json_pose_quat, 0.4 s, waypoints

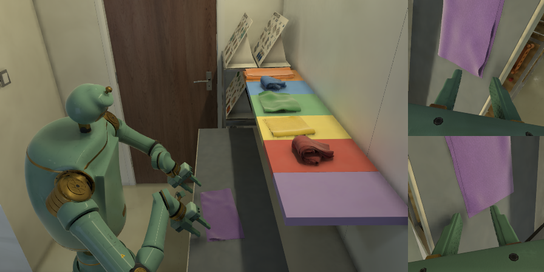R 473 -139 898, 64 3 -77, 76 4 64, 42. L 454 112 905, 65 3 -76, -76 -4 -65, 42. Base. Camera 451 -964 1767, 4 87 -49, 100 -7 -3
{"right": {"position": [0.473, -0.139, 0.898], "rotation": [0.238, 0.648, 0.680, 0.247], "gripper": 0.042}, "left": {"position": [0.454, 0.112, 0.905], "rotation": [0.248, -0.678, 0.649, -0.239], "gripper": 0.042}, "base": [0.000, 0.000, 0.000]}

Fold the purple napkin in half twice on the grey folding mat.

{"right": {"position": [0.472, -0.140, 0.924], "rotation": [0.182, 0.665, 0.699, 0.189]}, "left": {"position": [0.455, 0.111, 0.928], "rotation": [0.189, -0.698, 0.666, -0.185]}}
